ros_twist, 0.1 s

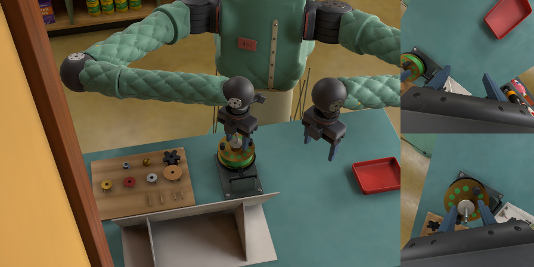R 624 -23 118, 0 -1 -100, 50 87 0, 48. L 689 214 203, 0 0 -100, 62 79 0, 75. Camera 1808 104 1514, -65 -13 -75, -16 99 -4

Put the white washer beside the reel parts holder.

right_twist: {linear: {x: -0.009, y: -0.011, z: -0.006}, angular: {x: 0.00, y: 0.00, z: 0.00}}
right_gripper: {position: 0.048}
left_twist: {linear: {x: 0.000, y: 0.001, z: 0.000}, angular: {x: 0.00, y: 0.00, z: 0.00}}
left_gripper: {position: 0.075}
